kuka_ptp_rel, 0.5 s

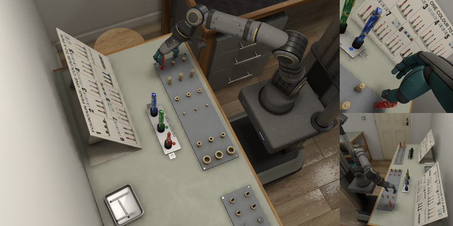R joints -22 15 -70 95 47 59 -61, 460 -218 995, 0 0 -100, 100 -1 0, 35, tips 13 15 105, 18 64 106, 3 63 105. Torso joints 433. Base. Camera 776 476 2148, -19 -39 -90, -92 38 3

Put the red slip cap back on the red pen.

PTP_REL {A1 11.10, A2 7.48, A3 6.04, A4 2.81, A5 10.95, A6 -1.52, A7 -12.50}
